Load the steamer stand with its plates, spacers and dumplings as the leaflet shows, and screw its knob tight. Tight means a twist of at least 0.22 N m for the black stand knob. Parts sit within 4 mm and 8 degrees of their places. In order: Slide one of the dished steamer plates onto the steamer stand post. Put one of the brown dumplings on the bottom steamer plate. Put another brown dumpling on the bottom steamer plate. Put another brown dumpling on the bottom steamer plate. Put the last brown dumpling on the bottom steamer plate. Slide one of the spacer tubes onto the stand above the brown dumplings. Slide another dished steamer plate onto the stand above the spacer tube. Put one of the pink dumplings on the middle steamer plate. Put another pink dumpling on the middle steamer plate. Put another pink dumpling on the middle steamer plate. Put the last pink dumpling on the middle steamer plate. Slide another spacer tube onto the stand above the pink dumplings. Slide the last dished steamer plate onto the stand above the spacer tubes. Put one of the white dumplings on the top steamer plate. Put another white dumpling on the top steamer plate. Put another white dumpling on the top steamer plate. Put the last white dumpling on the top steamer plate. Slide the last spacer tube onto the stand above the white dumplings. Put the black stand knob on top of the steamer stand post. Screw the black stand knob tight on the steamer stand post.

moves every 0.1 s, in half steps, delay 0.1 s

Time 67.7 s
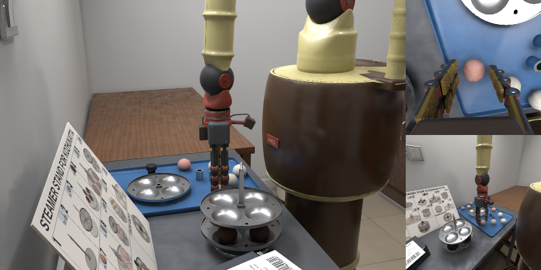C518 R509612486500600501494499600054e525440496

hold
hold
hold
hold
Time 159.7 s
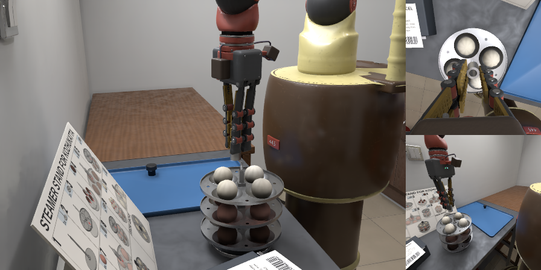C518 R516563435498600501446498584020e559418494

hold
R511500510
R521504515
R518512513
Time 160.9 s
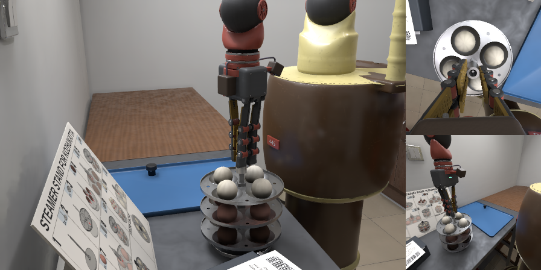C518 R519572437499600501446499584020e558421492

hold
hold
R501508503
R501518503
R501522503
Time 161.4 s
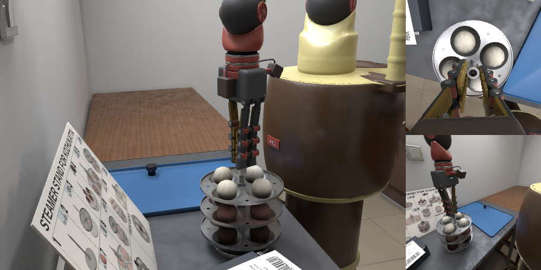C518 R519573437499600501446499584020e557422491

R501516503500498500515
R503510504500498500510
hold
hold
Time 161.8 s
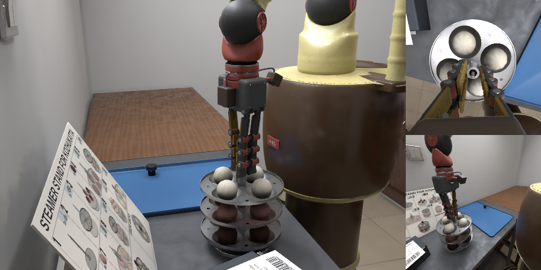C518 R519577437499600501445499583023e556424489

hold
hold
hold
hold
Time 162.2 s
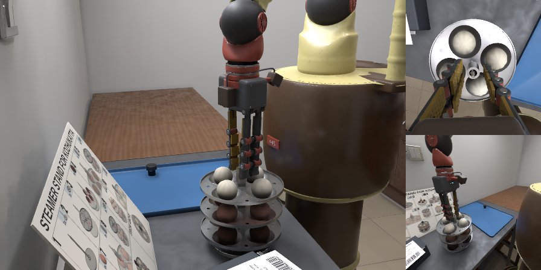C518 R519577437499600501445499583035e556424489

hold
hold
R501474503
R498452504498500499520
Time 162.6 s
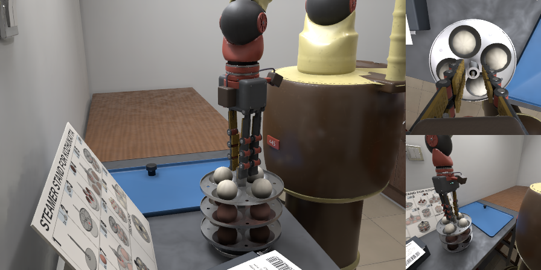C518 R519577437499600501445499583030e556424489

R490434515
R481432533500502500500
R465442556
R452462577
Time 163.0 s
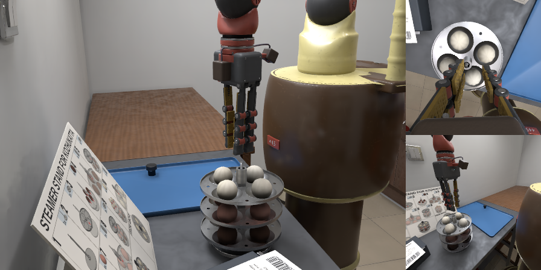C518 R516564441499600500445500584034e559417496

R446488589
R445506591
R448522590
R447530587
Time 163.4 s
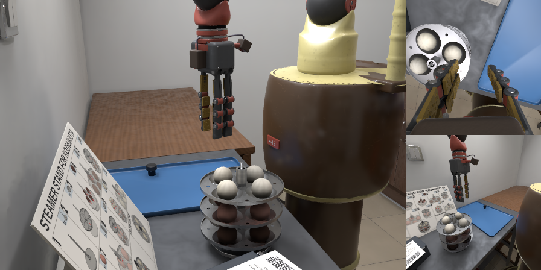C518 R504562459499600499446500584050e557414506

R450536585
R451538583
R450540582
R448542586
